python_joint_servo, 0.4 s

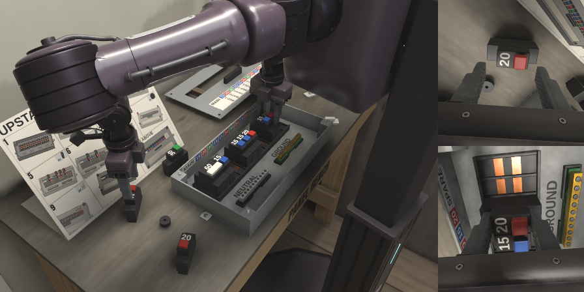R joints 81 25 -118 117 -64 -21 -102, 300 -76 896, 0 1 -100, -99 -17 0, 44. L joints 90 83 -120 115 -62 -12 -17, 332 379 922, 0 -1 -100, 70 -71 1, 59. Torso joints 850. Base. Camera -269 659 1572, 55 -52 -65, -69 -72 -1
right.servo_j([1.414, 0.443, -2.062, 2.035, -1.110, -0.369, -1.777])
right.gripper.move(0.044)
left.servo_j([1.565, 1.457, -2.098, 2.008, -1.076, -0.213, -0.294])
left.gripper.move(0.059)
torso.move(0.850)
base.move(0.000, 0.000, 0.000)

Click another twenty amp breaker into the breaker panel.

right.servo_j([1.413, 0.444, -2.063, 2.024, -1.106, -0.366, -1.786])
right.gripper.move(0.034)
left.servo_j([1.566, 1.453, -2.097, 2.005, -1.079, -0.210, -0.292])
